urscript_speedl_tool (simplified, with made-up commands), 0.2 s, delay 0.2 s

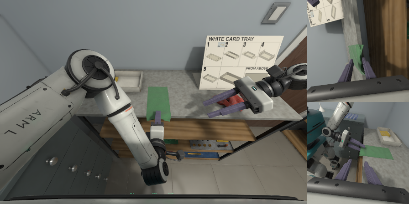R 227 343 264, -79 61 1, 2 1 100, 50. L 23 443 293, 7 34 94, 0 94 -34, 35. Base. Head 0 49. Camera 1352, 0 75 66, 100 0 0

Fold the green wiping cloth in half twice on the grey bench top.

right: speedl(in_tool([0.000, 0.000, 0.000, 0.00, 0.00, 0.00]), a=5)
right: rq_move(155)
left: speedl(in_tool([0.000, 0.000, -0.005, 0.00, 0.00, 0.00]), a=5)
left: rq_move(195)
set_base([0.000, 0.000, 0.00])
set_head([0.00, 0.00])
